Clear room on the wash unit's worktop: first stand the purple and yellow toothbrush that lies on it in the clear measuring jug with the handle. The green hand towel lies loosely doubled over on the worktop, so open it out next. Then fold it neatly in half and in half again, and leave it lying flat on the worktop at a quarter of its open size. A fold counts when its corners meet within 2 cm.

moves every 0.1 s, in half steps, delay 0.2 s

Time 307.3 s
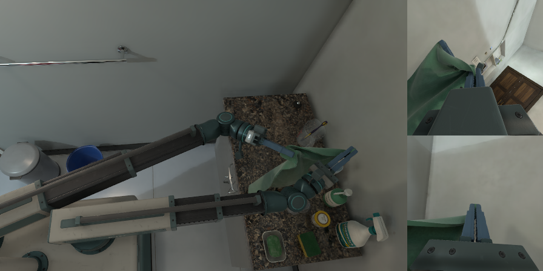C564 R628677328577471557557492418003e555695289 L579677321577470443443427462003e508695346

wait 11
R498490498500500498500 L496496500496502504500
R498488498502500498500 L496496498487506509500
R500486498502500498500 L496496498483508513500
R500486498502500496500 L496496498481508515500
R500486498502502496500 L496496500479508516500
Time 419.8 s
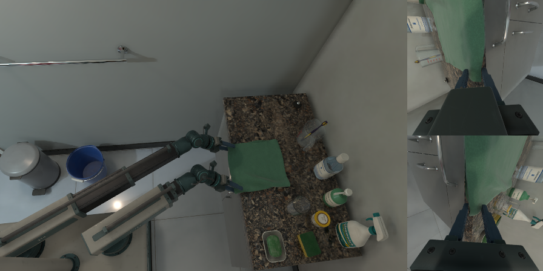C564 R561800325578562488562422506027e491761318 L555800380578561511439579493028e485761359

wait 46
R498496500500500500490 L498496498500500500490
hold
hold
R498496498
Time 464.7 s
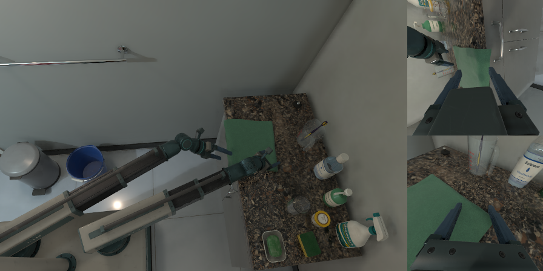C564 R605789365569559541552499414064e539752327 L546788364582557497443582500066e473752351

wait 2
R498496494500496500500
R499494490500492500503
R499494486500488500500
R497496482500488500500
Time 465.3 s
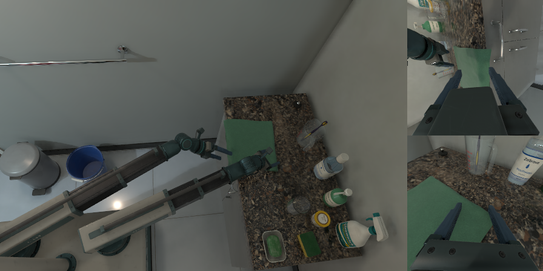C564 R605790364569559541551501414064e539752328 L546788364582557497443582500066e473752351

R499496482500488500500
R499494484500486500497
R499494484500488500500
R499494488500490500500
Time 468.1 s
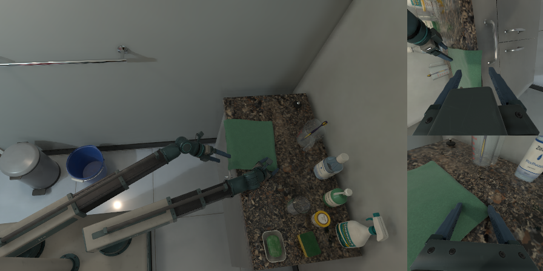C564 R605798359562559552564500423062e543761317 L545798364582557497443582500066e473761351

R500498496
R500498496500500500497
R502498496
R502498496500500500496
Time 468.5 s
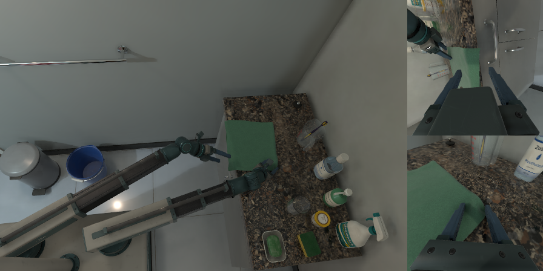C564 R606799358562559552564500423048e543761317 L545798364582557497443582500066e473761351

hold
R500498496500500500496
hold
R500498498500500500495
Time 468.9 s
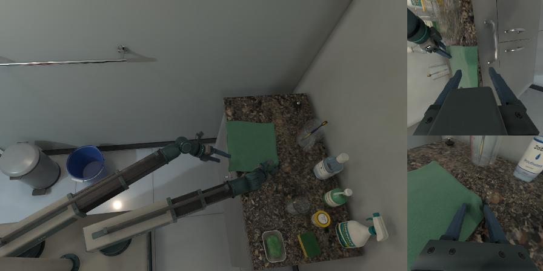C564 R606799358562559552564500423041e544761316 L545798364582557497443582500066e473761351

R502498496
R502498496500500500495
hold
R500498498500500500496
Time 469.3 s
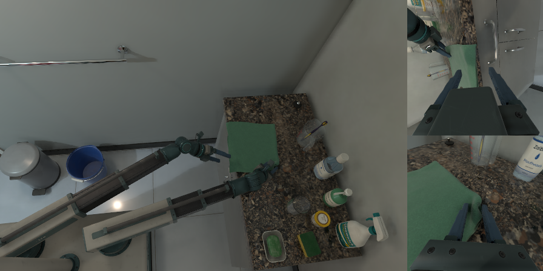C564 R607799357562559552564501423032e544761316 L545798364582557497443582500066e473761351

hold
R500498496500500500494
hold
hold
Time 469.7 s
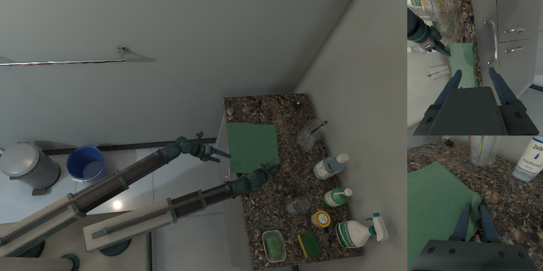C564 R607799357561559552564501423024e545761316 L545798364582557497443582500066e473761351

R500498498500500500496
hold
R500498498500500500495
hold
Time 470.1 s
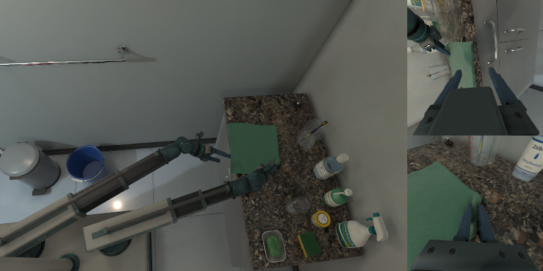C564 R607799357561559552564501423015e545761316 L545798364582557497443582500066e473761351

R500498498500500500496
hold
R500498498498500500495
R500498498498500500495
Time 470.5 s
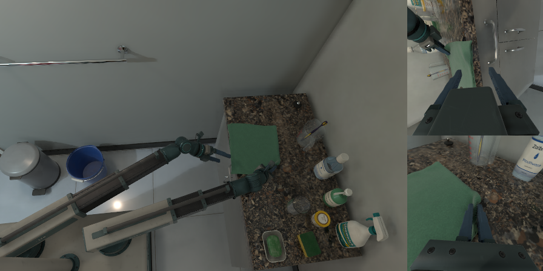C564 R607799357561559552564501423009e545761315 L545798364582557497443582500066e473761351

hold
hold
L507498486500504500500
L514498477498508500500
L514498473496508500500
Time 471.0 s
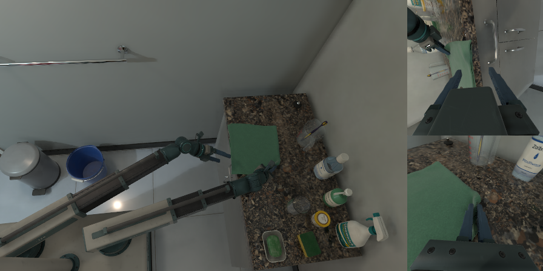C564 R607799357562559552564501423008e545761316 L545797364582557497443582500066e473761351

R498496498 L512498475496508500500
L512498475496508500500
L514498475496508502500
L512500475498508502500
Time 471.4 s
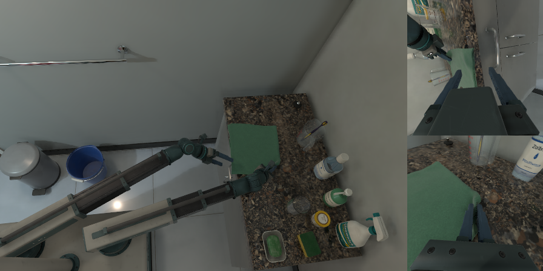C564 R607799357562559552564501423008e545761315 L549798358581558491442582501066e476761350

L510500475498508502500
L510500477496506502500
L512500477496506502500
L512500477496506504500
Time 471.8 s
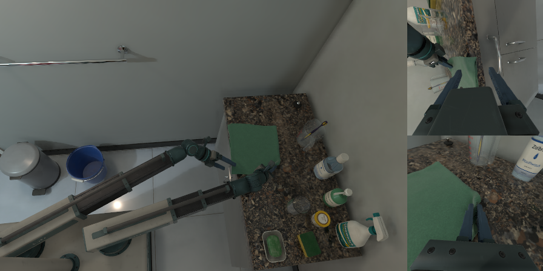C564 R607799357562559552564501423008e545761315 L551798353580558485441581503066e480761349

L510502477496506504500
L510504477496506504500
L512504475496506506500
L514508475497506508500
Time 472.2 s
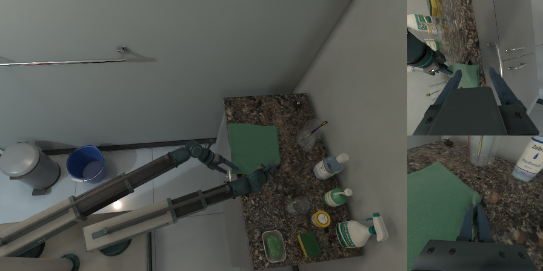C564 R607799357562559552564501423008e545761315 L554799348577560480439579503066e484761348

L512508475497504508500
L509508483497502508500
L505508490499502508500
L502508496499500508500
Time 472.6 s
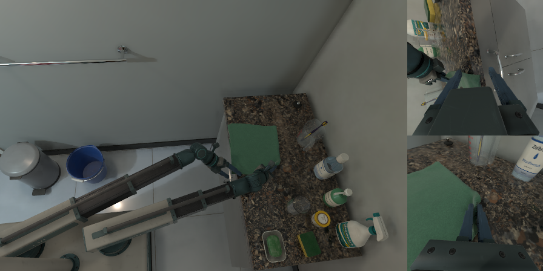C564 R607799357562559552564501423008e545761315 L557801342573563475435576503066e489761346

L500508498501498508500
L498510500502498506500
L498508500502500506500
L498506500502500506500
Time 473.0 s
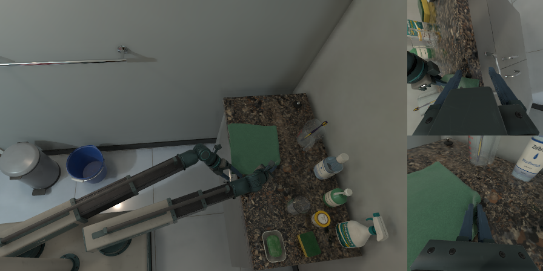C564 R607799357562559552564501423008e545761315 L558804341569568475431572503066e492761345

L500504500
L500500502
L498498504
L498498506
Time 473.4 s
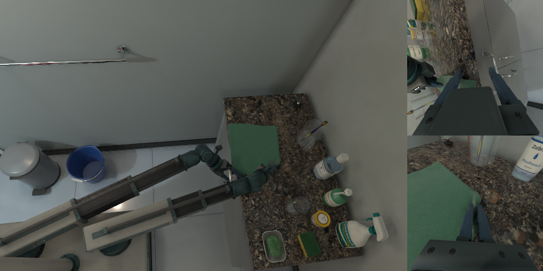C564 R607799357562559552564501423008e545761315 L558806341566571476428569504066e494761345

L498496506500498500500
L497496508
L497496510
L499496512502500498500
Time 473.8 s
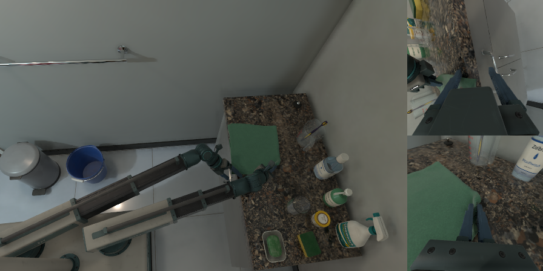C564 R607799357562559552564501423008e545761315 L558806343566571476427569503066e494761345

L499496514502498498500
L499498516
L499498516502498500500
L497496516
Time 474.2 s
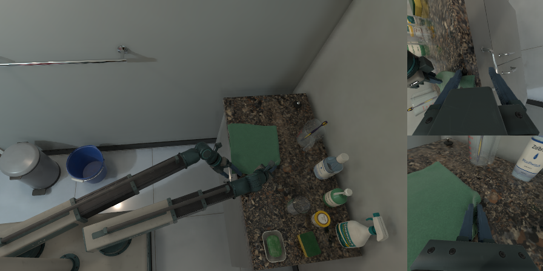C564 R607799357562559552564501423008e545761315 L558806345567571478428569503066e494761347

L497496516502498498500
hold
hold
hold
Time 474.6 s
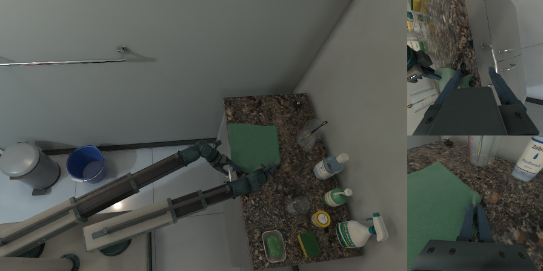C564 R607799357562559552564501423008e545761315 L558806349567571479428569503066e493761349

hold
L498496494500502500500
L499496486
L499494482
L499494482498502498500
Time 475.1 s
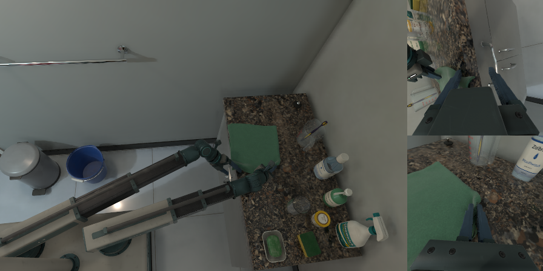C564 R607799357562559552564501423008e545761315 L558806349567571479428569504066e493761349

L499492486
L501490490498500496500
L500484494501498492500
L498480498503496488497
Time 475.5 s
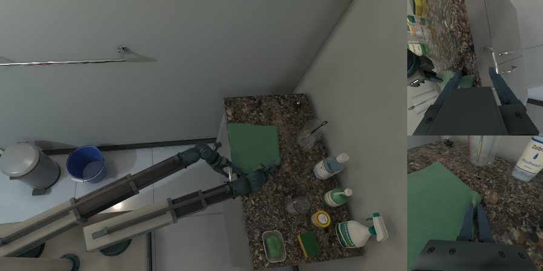C564 R607799357562559552564501423008e545761315 L558806345568570478429570504066e493761347

L496476502503494484500
L496474504505494484495
L496482504507494488505
L496490504506494494506
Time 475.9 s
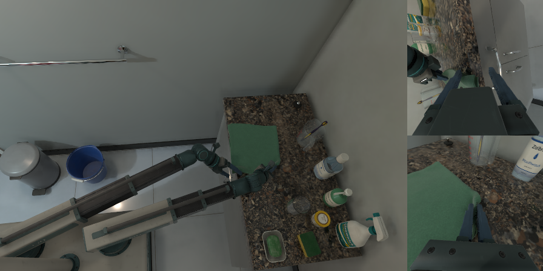C564 R607799357562559552564501423008e545761315 L558802345574565481434575503066e489761345

L498496504504494498500
L498496504504494498506
L498496502504496498500
L496496504504496500500
